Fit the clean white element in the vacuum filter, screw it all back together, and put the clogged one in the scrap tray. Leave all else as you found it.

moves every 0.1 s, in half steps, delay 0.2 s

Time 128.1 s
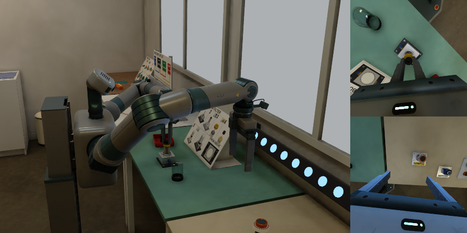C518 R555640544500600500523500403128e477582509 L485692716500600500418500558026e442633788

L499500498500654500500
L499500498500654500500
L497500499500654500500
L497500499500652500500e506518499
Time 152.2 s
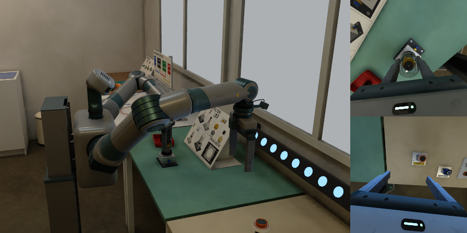C518 R555640544500600500523500403128e477582509 L485702716500600500445500416057e439619786

L497504504500650500500
L499504503500650500500e505514502
L499504503500648500500
L499504503500648500500
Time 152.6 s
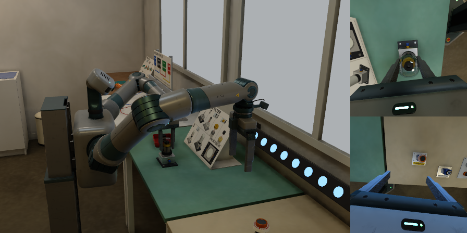C518 R555640544500600500523500403128e477582509 L485702716500600500402500482057e439621787

L499504503500648500500e505516502
L499504503500648500500
L499504503500648500500e504514503
L501504502500648500500
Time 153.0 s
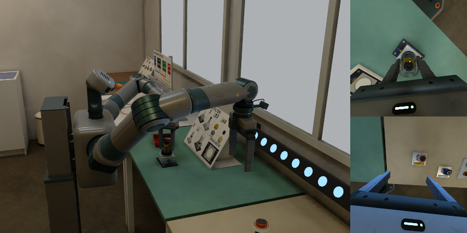C518 R555640544500600500524500403128e477582509 L485702716500600500425500567057e440623787

L501504502500650500500e507514501
L501504502500650500500
L501504502500648500500e504514503
L503504501500648500500
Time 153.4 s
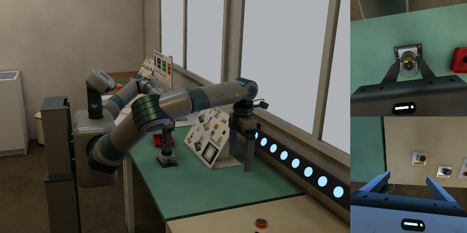C518 R555640544500600500524500403128e477582509 L485702716500600500487500599057e440626787

L503504501500640500500e506512499
L502504499500604500500
L502504499500560500500
hold
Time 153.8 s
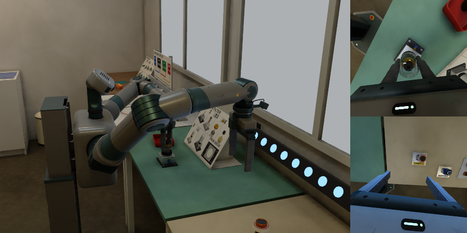C518 R555640544500600500524500403128e477582509 L485702716500600500561500579057e440627788

hold
hold
hold
L502504499500500500512
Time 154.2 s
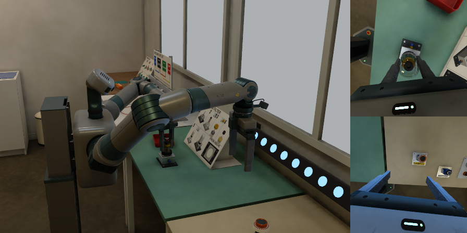C518 R555640544500600500524500403128e477582509 L485702716500600500574500568057e440627788

L502504499500492500500
L500504500500454500500
L497498499500410500500e501490497
L496496500500374500500
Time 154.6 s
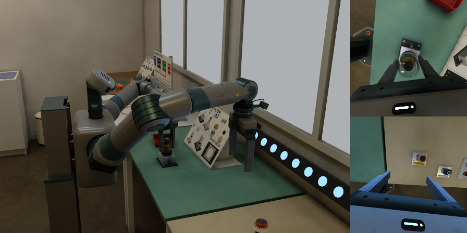C518 R555640544500600500523500403128e477582509 L485703716500600500572500569069e441628788

L496496500500358500500
L497498499500352500500e499486498
L498500501500350500500
L500498500500350500500
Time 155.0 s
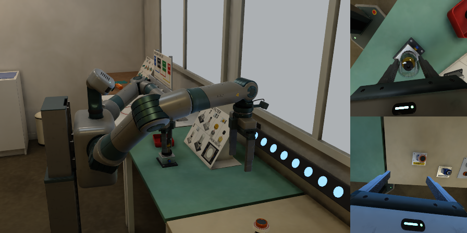C518 R555640544500600500523500403128e477582509 L485702716499600500515500599069e440626787

L498498501500350500500e498486496
L497498499500350500500
L497498499500350500500e496482497
L497498499500348500500
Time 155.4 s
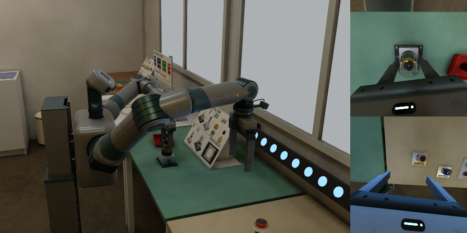C518 R555640544500600500523500403128e477582509 L485702716499600500430500571069e440624787

L500498500500348500500
L498498501500348500500e498486496
L498498501502350499500
L498498501502350499500e498480496
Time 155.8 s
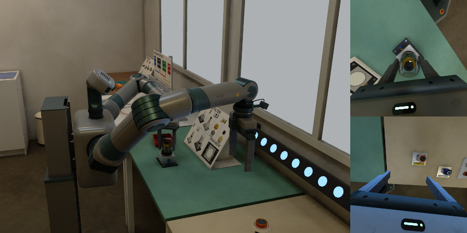C518 R555640544500600500523500403128e477582509 L485702716499600500400499506069e439622787

L497498499500350500500
L500498500499350498500e499482494
L498498501500350500500
L498498501500350500500e499480494
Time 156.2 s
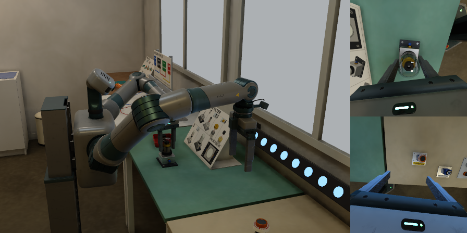C518 R555640544500600500524500403128e477582509 L485702716500600500436500424069e439619786

L497498499500348500500
L498498501502348499500
L497498499500354500500e504482489
L498498501500384500500
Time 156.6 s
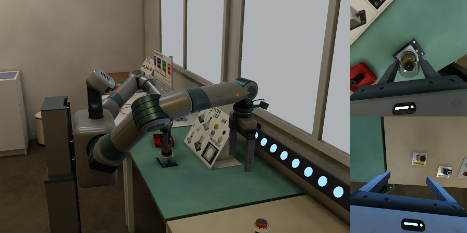C518 R555640544500600500523500403128e477582509 L485702716500600500503500400069e439616785

L498498501500420500460
L498498501500456500460
L497498499500488500460
L497498499500536500490
